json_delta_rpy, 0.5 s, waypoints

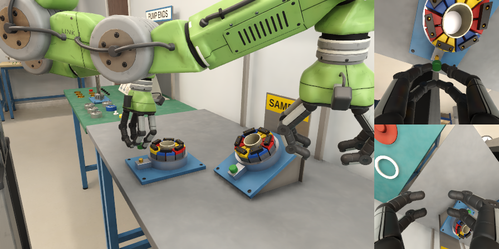R 390 -464 1082, 11 8 -99, -64 77 -1, 40, tips 18 -28 131, 18 28 131, -18 27 130, -18 -27 130. L 242 1 972, -18 -6 -98, 33 -94 0, 15, tips 18 15 146, 18 -16 146, -18 -6 142, -18 6 142. Base. Camera 13 -710 1263, 46 83 -31, 87 -49 -1

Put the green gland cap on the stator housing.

{"right": {"position": {"x": 0.2, "y": -0.2, "z": -0.3}, "thumb": {"thumb_x": 0.0, "thumb_y": -0.4, "thumb_z": 0.0}, "index": {"index_x": 0.0, "index_y": 0.4, "index_z": 0.0}, "middle": {"middle_x": 0.0, "middle_y": 0.3, "middle_z": 0.1}, "ring": {"ring_x": 0.0, "ring_y": -0.3, "ring_z": 0.1}}, "left": {"position": {"x": -6.4, "y": -1.6, "z": -27.6}, "rotation": {"roll": -0.4, "pitch": 0.9, "yaw": 0.1}, "grip": 0.00, "thumb": {"thumb_x": 0.0, "thumb_y": -13.3, "thumb_z": -5.3}, "index": {"index_x": 0.0, "index_y": 18.1, "index_z": -7.4}, "middle": {"middle_x": 0.0, "middle_y": 8.2, "middle_z": -3.8}, "ring": {"ring_x": 0.0, "ring_y": -8.3, "ring_z": -3.9}}}
